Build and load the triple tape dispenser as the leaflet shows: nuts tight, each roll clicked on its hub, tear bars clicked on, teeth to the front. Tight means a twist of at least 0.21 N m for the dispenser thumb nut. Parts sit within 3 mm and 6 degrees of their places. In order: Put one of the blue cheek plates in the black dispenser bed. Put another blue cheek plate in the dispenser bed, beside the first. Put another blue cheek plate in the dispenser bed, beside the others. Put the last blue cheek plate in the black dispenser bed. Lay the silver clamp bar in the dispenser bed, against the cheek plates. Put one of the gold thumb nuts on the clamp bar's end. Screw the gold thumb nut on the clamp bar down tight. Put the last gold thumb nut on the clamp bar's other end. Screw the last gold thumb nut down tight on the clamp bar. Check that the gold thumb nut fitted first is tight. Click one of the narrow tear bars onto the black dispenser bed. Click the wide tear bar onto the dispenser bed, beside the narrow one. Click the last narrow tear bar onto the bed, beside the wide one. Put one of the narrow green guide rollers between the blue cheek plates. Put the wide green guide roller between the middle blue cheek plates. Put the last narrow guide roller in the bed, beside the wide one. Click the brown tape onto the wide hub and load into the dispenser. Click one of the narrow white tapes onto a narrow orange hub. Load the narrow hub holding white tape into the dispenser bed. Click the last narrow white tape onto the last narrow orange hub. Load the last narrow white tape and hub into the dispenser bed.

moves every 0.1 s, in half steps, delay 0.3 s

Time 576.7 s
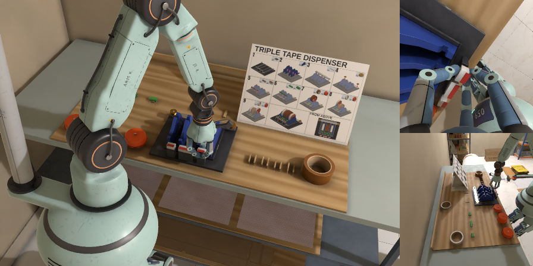C543 R508737478500600500471500404008t500477646i505504646m494504646e476595462

R500502500
hold
R500502500
R500502500
hold
R500502500
hold
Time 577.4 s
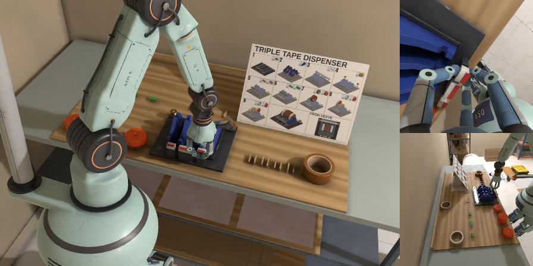C543 R508738478500600500471500404008t500477646i505504646m494504646e476596462

R500502500
R500502500
R500502500
R500502500
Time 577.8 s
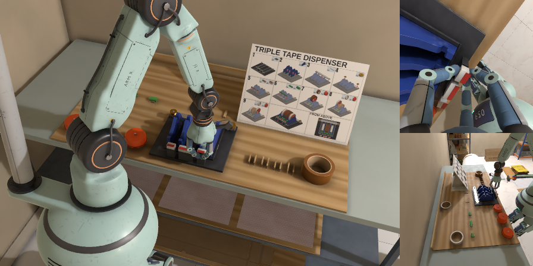C543 R508738478500600500471500404008t500477646i505504646m494504646e476596462

hold
R500502500
hold
R500502500
hold
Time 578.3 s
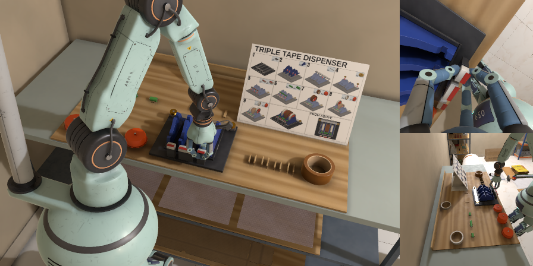C543 R508739478500600500471500404008t500477646i505504646m494504646e477596463

R500502500
hold
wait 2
R500502500
hold
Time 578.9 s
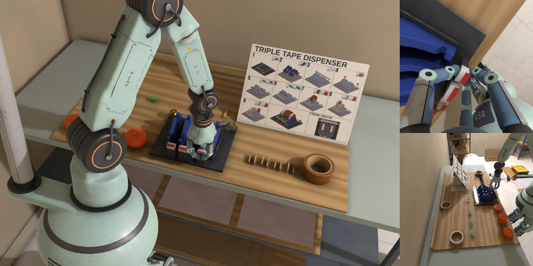C543 R508739478500600500471500404008t500477646i505504646m494504646e477596463

hold
hold
hold
hold
hold
R500502500
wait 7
R500502500
hold
hold
hold
hold
hold
R500504500
hold
hold
hold
hold
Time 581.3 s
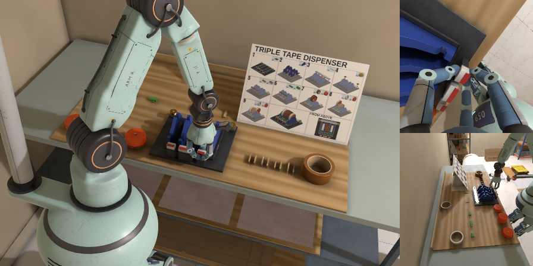C543 R508740478500600500471500404008t500477646i505503646m494503646e477597463

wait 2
R500506500t500517492i479488484m521488484
R500510500t500525486i470483472m530483472
R500512500t500526486i469482472m531482472
R500512500
R500514500
hold
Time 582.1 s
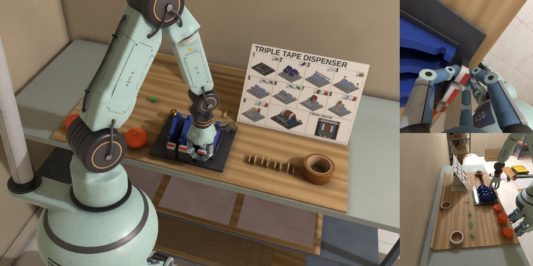C543 R508740478500600500471500404007t500478645i505503646m495503646e478597463

hold
R499512502
R499514502
R500514500
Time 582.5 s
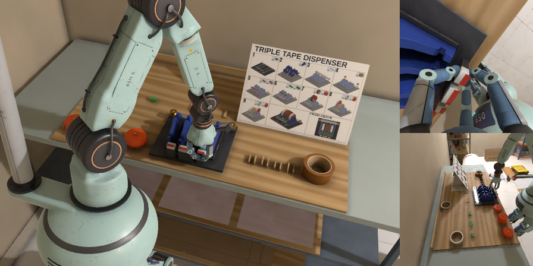C543 R508741478500600500472500404006t500479645i505503645m495503645e479598464

R500514500
hold
R500514500
R500516500
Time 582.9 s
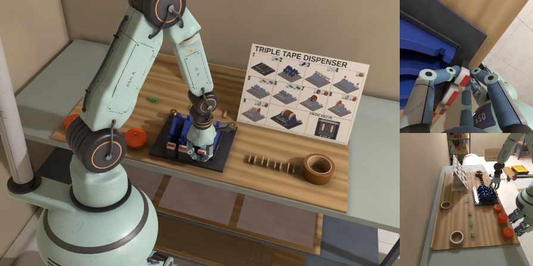C543 R509741478500600500472500404005t500480644i504503645m495503645e479598464

hold
Rt500523488m530482472
hold
R500516500
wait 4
R500506500
R499510502
R498508499i470482472
R498506499
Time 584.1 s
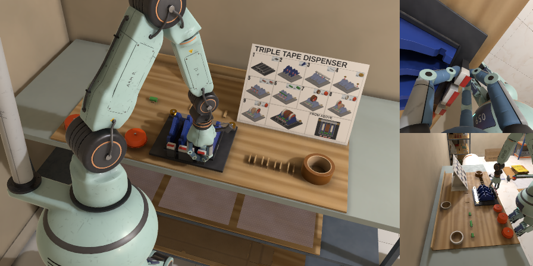C543 R509741478500600500472500404005t500480644i504503646m495503646e479598464

R500504500
R500502500
hold
hold
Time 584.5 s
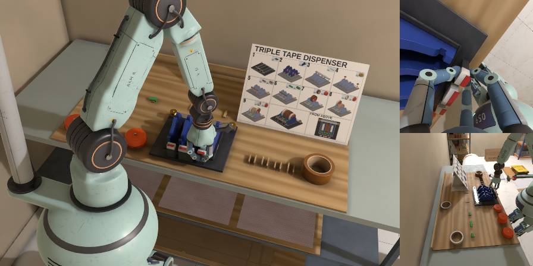C543 R509741478500600500472500404005t500480644i505504646m495504646e479598464

hold
R500500500t500512495i483490488m517490488
R500498500t500499500i499500500m501500500
Rt500498500i502501500m498501500
Rt500496500i503502500m497502500
Rt500489500i513507499m487507499
Rt500481501i519510500m481510500
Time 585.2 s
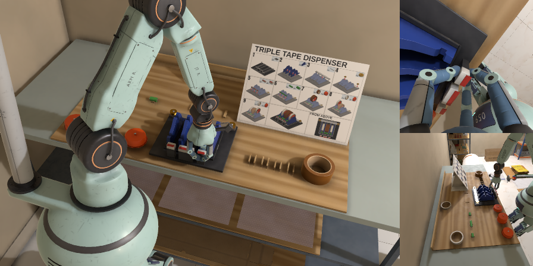C543 R509741478500600499471499404008t500479645i506504647m494504647e479598464

Rt500487501i518510500
Rt500496502i512506501
Rt500505501m495503500
Rt500507501
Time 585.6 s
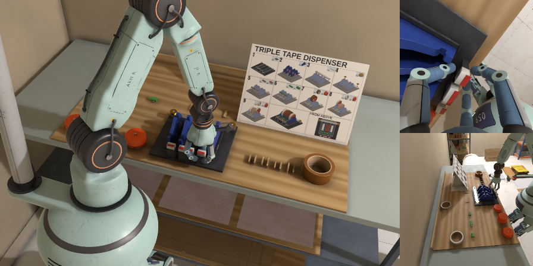C543 R509741478500600500471500404037t500465645i519511646m481511646e479598464

hold
R500498500
hold
R501496498
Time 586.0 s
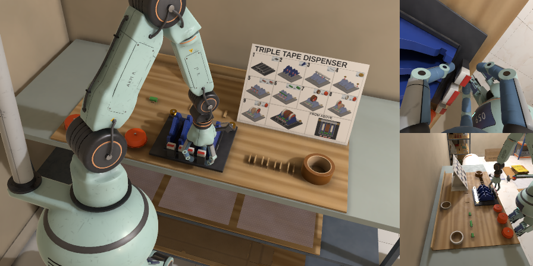C543 R509741478500600500471500404047t500467647i527515647m474515646e479598464

R501494498
R501494498
R500496500
R500498500
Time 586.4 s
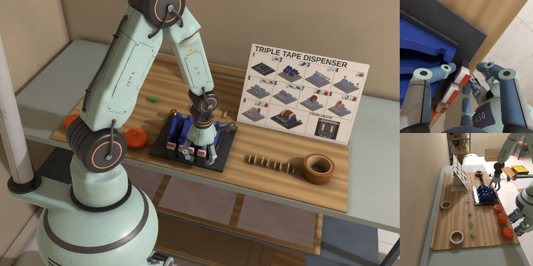C543 R509740478500600500471500404046t500469647i527515647m473516646e478597464

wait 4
Rt500505500i495497500m504498500
hold
Rt500505500m504498500
Rt500505500i495497500m504498500
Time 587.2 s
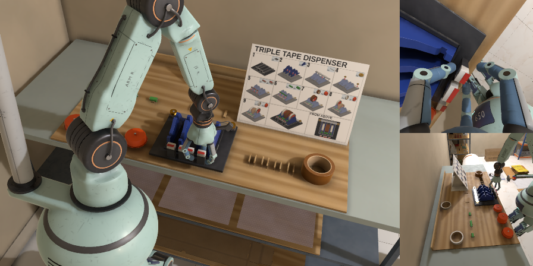C543 R509739477500600500471500404046t500469647i527515647m473516646e477597463

Rt500505500i495497500m504498500
Rt500503500i495497500m504498500
Rt500500499i495497499m504497500
Rt500499499i495497499m504497500
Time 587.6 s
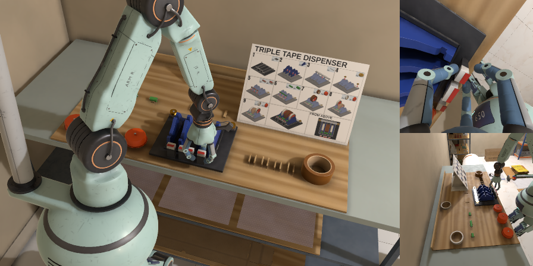C543 R509739477500600500471500404035t500475647i522512647m477513646e477597463

Ri495497500m504497500
Rm504498500
Ri496498500m504498500
Ri495498500m504498500
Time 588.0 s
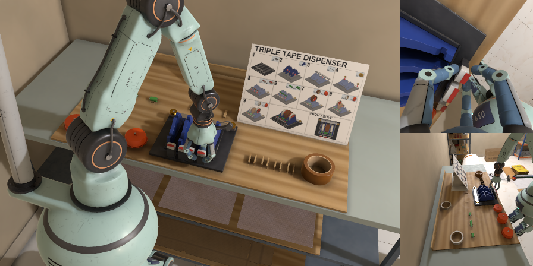C543 R509739478500600500471500404027t500475647i516509646m482510646e477597463

Ri495497500m504498500
Ri496497500m504497500
Ri495497500m504497500
Ri495497500m504497500
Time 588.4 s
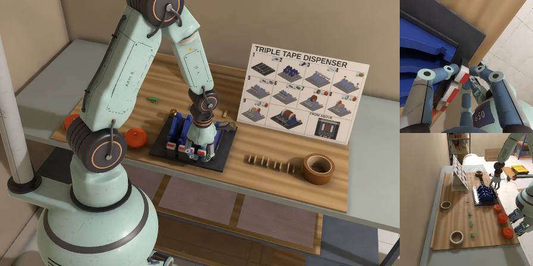C543 R509740477500600500471500404020t500475646i511506647m486508647e478597463

Rm505498500
Rm505497500
Ri497498498m504498499
Rt500504499i492495495m506497496
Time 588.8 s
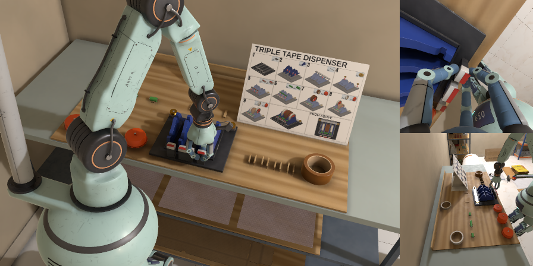C543 R509739477500600500471500404014t500474646i507505648m490505647e478597463

Rt500509497i487492491m510494492
Rt500511496i484490489m514492490
hold
Rt500510496
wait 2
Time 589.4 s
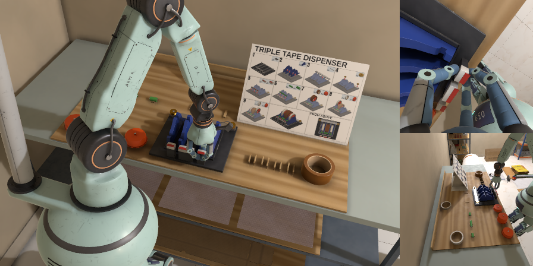C543 R509740477500600500471500404009t500476646i505503647m494503646e478597463

hold
hold
R498500499
hold
hold
hold
hold
hold
hold
hold
hold
R500498500
hold
R500498500
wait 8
Rt500505498i492495495m507496496
Rt500499500i499500500m501500500
R500500500t500498500i502501500m498501500
Rt500496500i504502500m496502500
Rt500490500i513507499m486508500
Rt500485500i521512499m482510500
Rt500492500m484509500
Rt500500501i512507500
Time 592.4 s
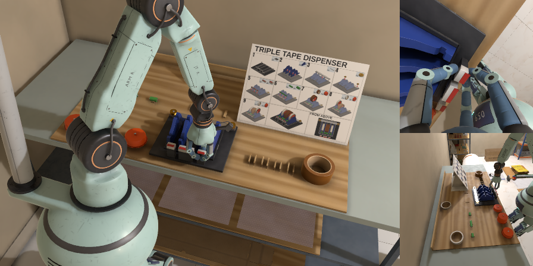C543 R509740477500600499471500404015t500472646i507505647m491505646e478597463

Rt500507500m496503500
Rt500507500
hold
hold
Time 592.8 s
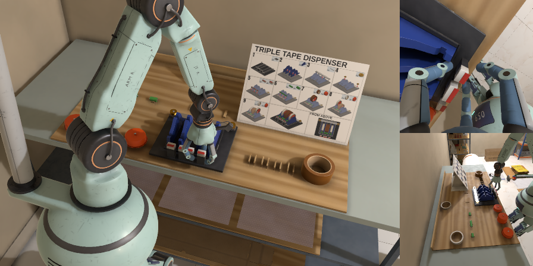C543 R509740477500600500471500404049t500464647i526515646m474514646e478597463

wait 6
R500494500
R502486501
R502478501
R500474500502500501500
